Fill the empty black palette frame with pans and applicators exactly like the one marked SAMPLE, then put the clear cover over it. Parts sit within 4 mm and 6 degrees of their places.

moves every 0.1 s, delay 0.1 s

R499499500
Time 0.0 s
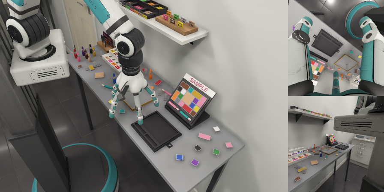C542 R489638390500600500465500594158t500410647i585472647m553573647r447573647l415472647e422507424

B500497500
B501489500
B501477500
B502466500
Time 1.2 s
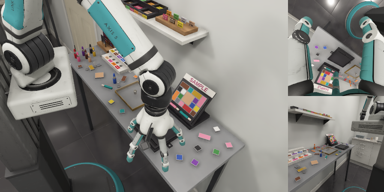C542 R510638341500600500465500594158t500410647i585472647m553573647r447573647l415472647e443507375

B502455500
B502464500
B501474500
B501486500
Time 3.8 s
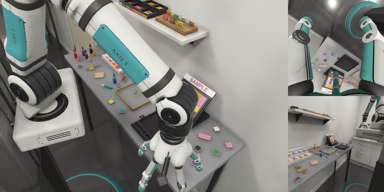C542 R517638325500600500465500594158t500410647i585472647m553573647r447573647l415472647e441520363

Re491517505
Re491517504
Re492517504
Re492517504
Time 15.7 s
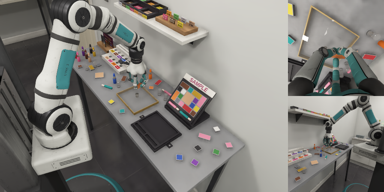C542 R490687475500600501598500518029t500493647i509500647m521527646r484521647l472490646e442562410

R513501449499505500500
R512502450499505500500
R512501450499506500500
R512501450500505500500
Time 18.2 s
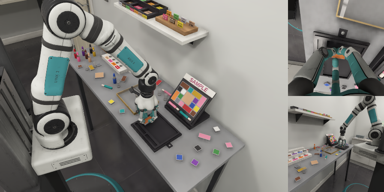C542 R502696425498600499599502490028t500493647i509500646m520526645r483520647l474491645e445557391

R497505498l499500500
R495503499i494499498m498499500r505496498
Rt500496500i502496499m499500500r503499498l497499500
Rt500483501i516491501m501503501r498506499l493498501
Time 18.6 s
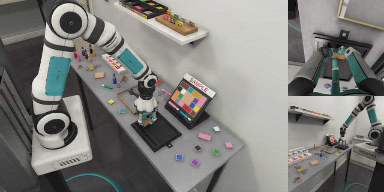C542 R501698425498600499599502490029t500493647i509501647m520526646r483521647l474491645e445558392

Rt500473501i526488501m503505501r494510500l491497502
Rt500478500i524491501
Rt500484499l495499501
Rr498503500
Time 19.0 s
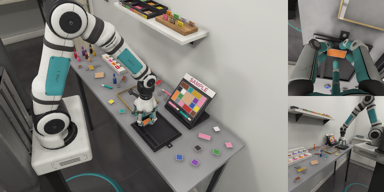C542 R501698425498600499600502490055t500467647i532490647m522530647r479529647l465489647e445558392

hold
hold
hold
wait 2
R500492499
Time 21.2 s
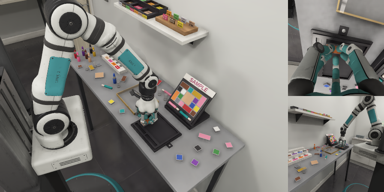C542 R503698424500600500600500490019t500484647i513496647m511515647r489514647l484495647e446558392

R496501502t500505500i494502500m496495500r504495500l506502500
R495501503t500505500i494502500m496495500r504495500l506502500
R495501503t500506499i493502501m496495499r502498498l506502499
R494501503t500506499i494501501m496494499l508502501
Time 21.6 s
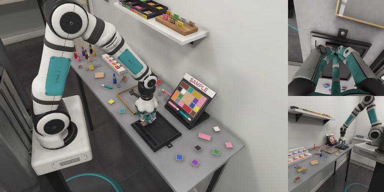C542 R502698425500600500600500490012t500489648i508498648m507511648r490514650l490497648e445558392

R493502503t500507499m496492501r502498497
Rt500507499m496491501
R497503500t500507496i491501496m497490494r506492496l510501496
R497501498t500512493i484504492m494486489r510487493l517504492
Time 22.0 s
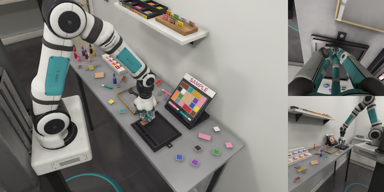C542 R501698427501600500600499490008t500490649i507499650m502510651r490512647l492499650e444557392

R497496497t500513492i482505491m494486489r511486492l519504491
R501490496t500505495i492502495m498493492r505494495l508501495
R504485494t500488500i511496499m509508498r495507499l489495499
R505487493t500479499i524491497m516517499r489516500l475491497
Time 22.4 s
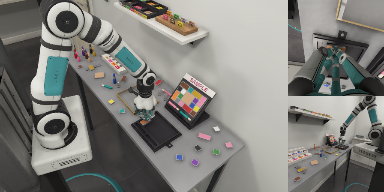C542 R502694426500600500600500490009t500487648i508498650m505510646r491511646l493498650e442556390

R504491493i525492497m515518500r489516500l475491497
Rt500486499
R501498498l490497499
Rt500497499
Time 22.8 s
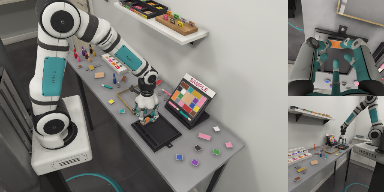C542 R503692424500600500600500490050t500467647i531490647m519527646r481526646l470490647e441556389

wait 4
Rt500501500i497501499m499499500r501499500l501500500
R498499499t500505500i494502499m497496500r503496500l504501500
R496500499
R497505498t500505500i495501500m497496500l504501500
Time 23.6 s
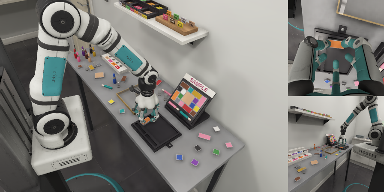C542 R502692424500600500600500490047t500469646i529491646m518526647r482525646l470490646e441556389

R498509498t500505500i496501500m497496500r503496500l504501500
R499507498t500505500i496501500m497496500l504501500
R499502499t500505500i495501500m497496500r503496500l504502500
Rt500505500i496501500m497496500r503496500l504502500
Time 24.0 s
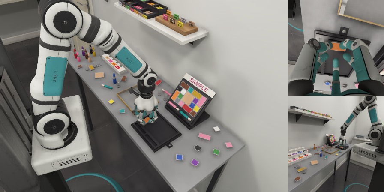C542 R502695424500600500600500490036t500475646i524492646m515521647r485521646l474491647e443556390

R499500499t500505500i496501500m497496500r503496500l504502500
R499504499t500505500i495502500m497496500r503496500l505501500
R499508499t500505500m497495500r503496500l505501500
R500509499t500505500i495502500m497495500r503496500l505501500
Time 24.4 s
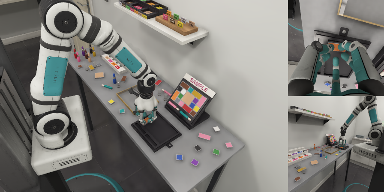C542 R502696424500600500600500490024t500481647i519494647m512517647r488517647l479493647e444557391

R499507499t500505500i495502500m497495500r503496500l505502500
R498503500t500505500i495502500m497495500r503496500l505502500
R496501501t500505500i495502500m497496500r503496500l505502500
R496501502t500505500i495501500m497496500r503495500l505501500
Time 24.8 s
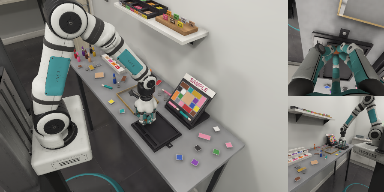C542 R502699425500600500600500490012t500487647i514496647m508511647r491512647l485495647e445558392

R496501502t500505500i495501500m497496500r503495500l505501500
R495501503t500505500i495501500m497495500r501499499l505501500
R495502503t500506500i494501501m497494502l506501500
R496502502t500505499i492502501m497493501l507502500
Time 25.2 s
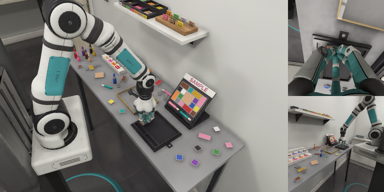C542 R500698426500600500600500490007t500491648i510498648m504509648r490512649l488497648e444557392

R496502500l509502501
R497500500t500508495i490502494m497490496r508491495l509502495
R498496500t500510494i488502492m495488494r509489493l511502491
R502490499t500502497i496499495m500495497r504495496l501498495
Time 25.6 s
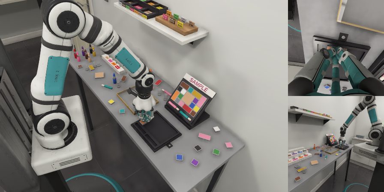C542 R500697427500600500600500490005t500492648i509499650m502508650r490512648l491499650e443557392

R505484497t500486501i511495498m512512501r496508499l488494498
R505486496t500475499i523491500m517519499r490516499l479491499
R504491496i521492498m517520498l479492499
R502495497t500485498m511514497r492511500l485495500
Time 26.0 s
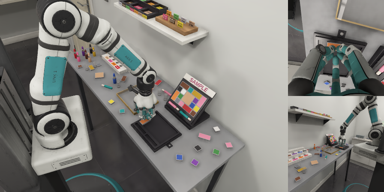C542 R501692426500600500600500490030t500475648i522493648m512517649r486520646l478493647e441556390

Ri507498498m506508498
hold
hold
hold
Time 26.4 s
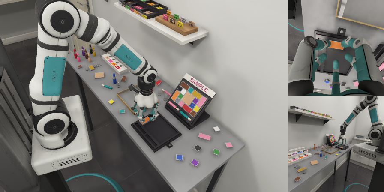C542 R502692426500600500600500490052t500466646i532490646m520527647r480527646l468489647e441556389

hold
R497498504t500503500i497501500m498497500r502498500l504501500
R493495512t500504500i496501500m497496500r503496500l505502500
R487492522500501500500t500504500i496501500m497496500
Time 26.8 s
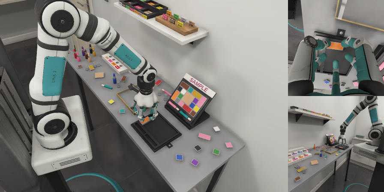C542 R501691428500600500600500490048t500468646i531490646m519526647r481526646l470490647e440556390

R482491530t500501500i498500499m499498499r501499499l502501499
R477491537500501500500t500504498i493502497m496494497r504495497l507502497
R473491541501501500500t500502500i498501500m500499500r501499500l501500500
R472492543501501500500t500503499i496501499m497496499r502496499l505501499
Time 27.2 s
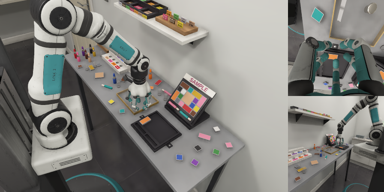C542 R491687445500600499599500489039t500472645i525492645m516521645r484522645l475492645e436555393

R474493544501501500500t500505498i493502497m495493497r505493497l508503497
R474493545t500499501i502500501m501502501r499501501l498499501
R474492546501501501500t500500501i500500501m499500500r500500501l499500500
R474493547t500497502i505499503m504505503r497505503l493498503
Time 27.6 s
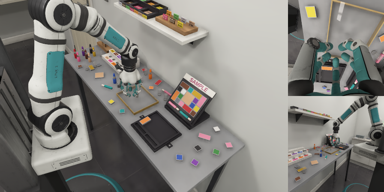C542 R479684465501600500599499487036t500473646i524492645m515520645r485520645l477492645e434557400

R473495547500501500500l496499501
R473495547i502499501l497499501
R473494547
R473495546m500501500
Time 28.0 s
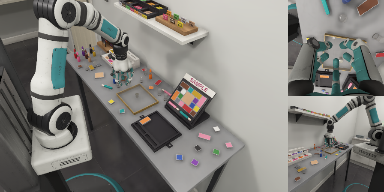C542 R467682486501600499599499486040t500472646i527491647m517522647r484523647l473491646e433560411

R474497545
R474497546
R473498547
R471499544
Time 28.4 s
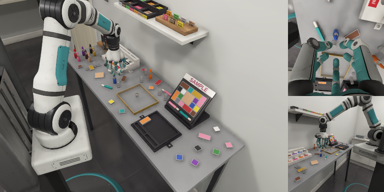C542 R455681508501600499599499486041t500472646i527491647m517523647r484523647l473491646e430567423

R470500541
R468500541
R467501542
R467501543
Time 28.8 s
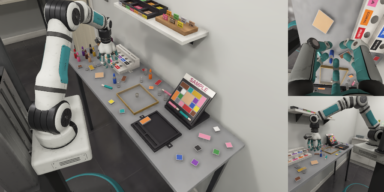C542 R441682527501600499599499486041t500472646i527491647m517523647r484523647l473491646e426576436

R468501543501499501500
R470503543
R471505541
R474505535
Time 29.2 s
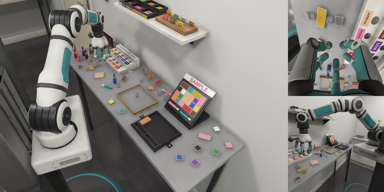C542 R427683546500600499599500487041t500472646i527491647m517523647r484523647l473491646e421591449

R479503528
R485501518501499500500
R490500510
R495499504501500500500
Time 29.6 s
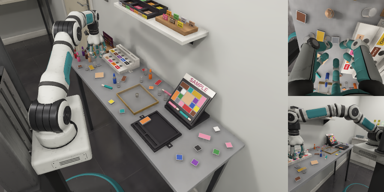C542 R420685556500600499599500488041t500472646i527491647m517523647r484523647l473491646e418602455

hold
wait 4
R500499498
hold
hold
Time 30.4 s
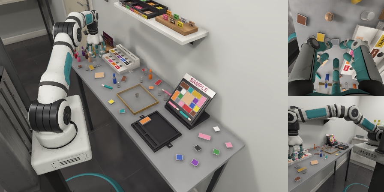C542 R420685556500600500599500488041t500472646i527491647m517523647r484523647l473491646e418602455

R501501497500495500500
R502504495500491500500
R501508495500493500500
R500513497
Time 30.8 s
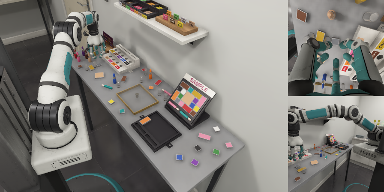C542 R420687555500600500600500496041t500472646i527491647m517523647r484523647l473491646e418601455

R500519499
R500524499
R500523498
R500519498
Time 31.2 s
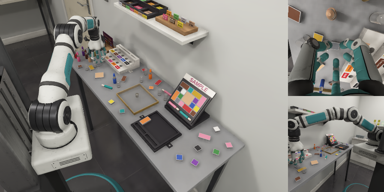C542 R421697555500600499600500497041t500472646i527491647m517523647r484523647l473492646e418605457

R500514498
R500509499t500501500i498501500m499498500r501498500l501500500
R500505500t500505500i495502500m497496500r503496500l504501500
R500503499m497496500
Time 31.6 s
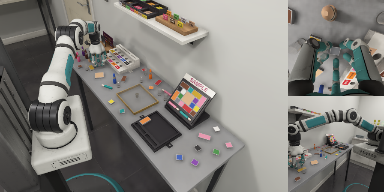C542 R421702555500600500600500497038t500473647i525492647m516522647r485522647l474492647e418608458

R499501498t500505500i495502500m497495500r503496500l505501500
Rt500505500i495502500m497495500r503496500l505501500
Rt500503500i495502500m497495500r500499500l505501500
Rt500499500i495502500m496495500l505502500
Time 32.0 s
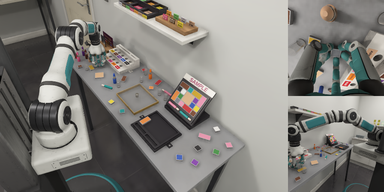C542 R421702555500600500600500497028t500478647i519494647m512517647r487519647l478493647e418608458

Ri495501499m499499499l506502499
Rt500502499i499500499m498498499r501498499l502500499
Rt500506498i495502497m496494496r504494497l507502496
R500499498t500508497i492503496m494492495r506492496l509503495
Rm494492495
